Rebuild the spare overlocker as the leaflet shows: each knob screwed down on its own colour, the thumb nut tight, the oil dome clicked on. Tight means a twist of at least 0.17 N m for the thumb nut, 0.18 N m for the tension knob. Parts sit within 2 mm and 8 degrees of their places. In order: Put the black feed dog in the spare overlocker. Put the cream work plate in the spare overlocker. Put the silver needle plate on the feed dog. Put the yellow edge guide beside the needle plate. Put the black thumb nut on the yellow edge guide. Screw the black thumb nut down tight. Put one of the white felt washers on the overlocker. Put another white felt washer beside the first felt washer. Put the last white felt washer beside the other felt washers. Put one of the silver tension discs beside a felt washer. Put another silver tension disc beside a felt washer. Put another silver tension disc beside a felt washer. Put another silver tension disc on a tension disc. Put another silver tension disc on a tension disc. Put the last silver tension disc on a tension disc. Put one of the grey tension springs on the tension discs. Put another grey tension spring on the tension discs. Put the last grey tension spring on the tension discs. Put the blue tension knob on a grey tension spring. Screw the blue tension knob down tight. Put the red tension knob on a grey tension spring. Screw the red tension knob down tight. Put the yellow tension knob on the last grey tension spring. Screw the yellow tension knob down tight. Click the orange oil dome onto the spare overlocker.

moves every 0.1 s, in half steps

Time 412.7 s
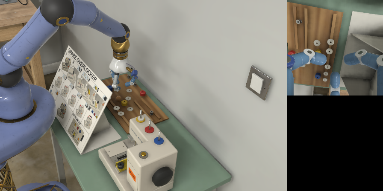C537 R483708541501600499402501482033t500475633i521513633m479512633e442601487

R455546584502482500500
R457548582502482500500
R459550582500482500500
R457552584500482500500
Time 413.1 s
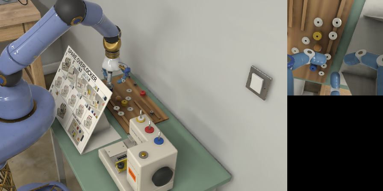C537 R474719559501600499405501469033t500475633i521513633m479512633e448607501

R455550586502482500500
R453548586502482500500
R459548582500482500500
R461550583500482500500
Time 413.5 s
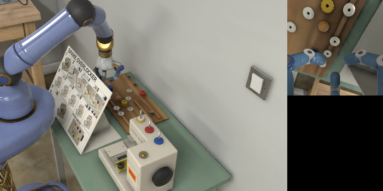C537 R465730578500600499410500456033t500475633i521513633m479512633e453616517

R459556580502482500500
R459562572502480498500e505558568
R470566551500482498500
R481562529502488498500
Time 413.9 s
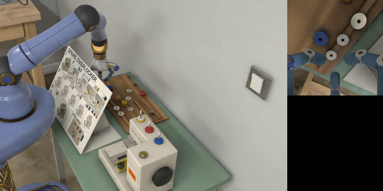C537 R457744593500600498417499444033t500475633i521513633m479512633e454629532

R492538512502494500500
hold
hold
hold
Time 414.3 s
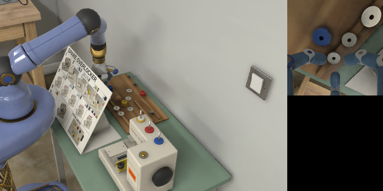C537 R456749595500600499419500441033t500475633i521513633m479512633e455633535

hold
hold
R502498500
hold
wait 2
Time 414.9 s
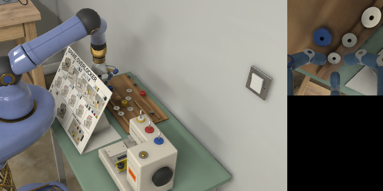C537 R456749595500600499419500442033t500475633i521513633m479512633e455633534

R502510502
R504518504
R504518504
R502512502
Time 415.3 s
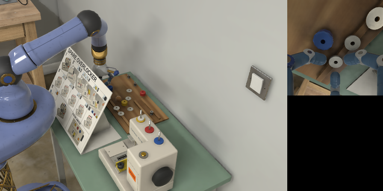C537 R457752596500600499419500442033t500475633i521513633m479512633e455635536

R500506500
R500502500
hold
Rt500503500i497498500m503498500
